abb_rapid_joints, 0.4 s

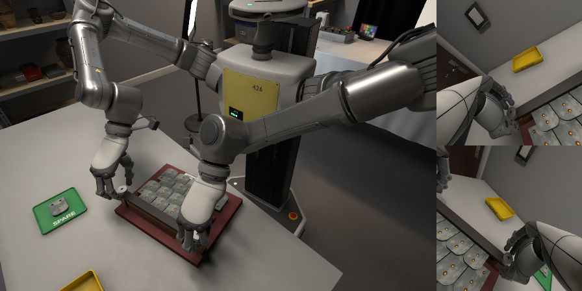R joints 119 57 -108 106 -96 50 -112, 601 -83 84, -1 1 -100, 98 20 -1, 32, tips 15 27 134, 26 75 136, 7 75 135, -10 43 71. L joints 125 64 -123 136 64 -62 113, 576 170 85, -1 2 -100, -98 -20 0, 33, tips 14 -26 134, 26 -75 136, 6 -75 135, -11 -43 71. Torso joints 556. Base. Camera 772 408 589, -58 -50 -64, -63 78 -4
T_ROB_R: MoveAbsJ [118.5,56.6,-107.9,106.3,-96.3,49.7,-112.0], vmax, fine, tool0;
T_ROB_R: g_MoveTo 32.2;
T_ROB_R: Set_thumb [14.6,26.5,134.3];
T_ROB_R: Set_index [25.6,74.8,135.5];
T_ROB_R: Set_middle [6.6,74.9,135.4];
T_ROB_R: Set_ring [-10.5,43.3,71.0];
T_ROB_L: MoveAbsJ [125.5,63.9,-122.6,135.9,64.1,-61.9,113.3], vmax, fine, tool0;
T_ROB_L: g_MoveTo 32.7;
T_ROB_L: Set_thumb [14.5,-26.0,134.5];
T_ROB_L: Set_index [25.5,-74.8,135.6];
T_ROB_L: Set_middle [6.4,-74.9,135.1];
T_ROB_L: Set_ring [-10.7,-43.4,70.9];
Set_torso [556.0];
Set_base [0.0,0.0,0.0];

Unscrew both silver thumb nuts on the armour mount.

T_ROB_R: MoveAbsJ [123.7,44.6,-111.4,101.1,-93.1,70.9,-74.6], vmax, fine, tool0;
T_ROB_R: g_MoveTo 32.7;
T_ROB_R: Set_thumb [14.4,26.5,134.3];
T_ROB_R: Set_index [25.6,74.8,135.6];
T_ROB_R: Set_middle [6.6,75.2,135.4];
T_ROB_R: Set_ring [-10.5,43.3,71.1];
T_ROB_L: MoveAbsJ [123.7,73.1,-125.3,133.5,63.5,-35.8,71.4], vmax, fine, tool0;
T_ROB_L: g_MoveTo 32.6;
T_ROB_L: Set_thumb [14.4,-25.5,134.5];
T_ROB_L: Set_index [25.6,-75.0,135.6];
T_ROB_L: Set_middle [6.4,-74.7,135.1];
T_ROB_L: Set_ring [-10.7,-43.4,71.0];
